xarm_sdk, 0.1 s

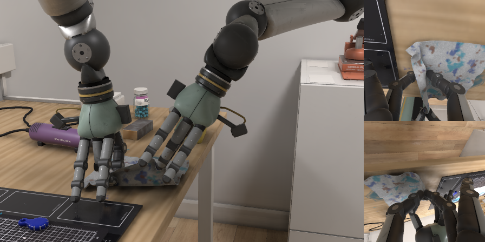R 276 301 60, 16 52 -84, -78 59 21, 0, tips 0 -9 145, 23 84 143, 0 6 148, -23 89 140. L 334 376 21, -11 -11 -99, 71 -71 0, 2, tips 0 13 143, 23 -102 130, 0 -7 144, -23 -101 130. Camera -371 639 366, 82 -48 -31, -50 -86 -1
right.set_servo_cartesian([276.1, 301.2, 60.1, 165.7, 30.0, -134.3])
right.set_gripper_position(0)
right.move_thumb(0.0, -8.9, 145.5)
right.move_index(23.0, 84.3, 142.9)
right.move_middle(0.0, 5.8, 147.9)
right.move_ring(-23.0, 88.7, 140.2)
left.set_servo_cartesian([334.4, 375.8, 21.0, 179.9, 8.7, 44.9])
left.set_gripper_position(13)
left.move_thumb(0.0, 12.6, 143.4)
left.move_index(23.0, -101.9, 129.9)
left.move_middle(0.0, -7.0, 143.6)
left.move_ring(-23.0, -101.5, 130.0)

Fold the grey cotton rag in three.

right.move_thumb(0.0, 4.0, 139.4)
right.move_index(23.0, 88.7, 139.9)
right.move_middle(0.0, -13.5, 138.6)
right.move_ring(-23.0, 88.9, 140.4)
left.set_servo_cartesian([338.4, 378.1, 22.0, 180.1, 7.9, 45.0])
left.set_gripper_position(0)
left.move_thumb(0.0, 8.5, 142.1)
left.move_index(23.0, -99.9, 131.3)
left.move_middle(0.0, -1.6, 142.1)
left.move_ring(-23.0, -99.4, 132.2)
